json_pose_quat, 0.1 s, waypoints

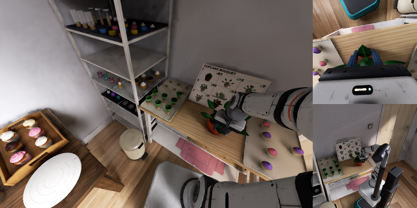R 365 -42 148, 9 -6 -99, 32 95 -2, 41. Base. Camera -2 177 641, 64 23 -74, 34 -94 0
{"arm": {"position": [0.365, -0.042, 0.148], "rotation": [0.050, 0.160, 0.986, -0.020], "gripper": 0.041}, "base": [0.000, 0.000, 0.000]}

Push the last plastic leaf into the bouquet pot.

{"arm": {"position": [0.368, -0.043, 0.147], "rotation": [0.051, 0.158, 0.986, -0.024], "gripper": 0.031}}
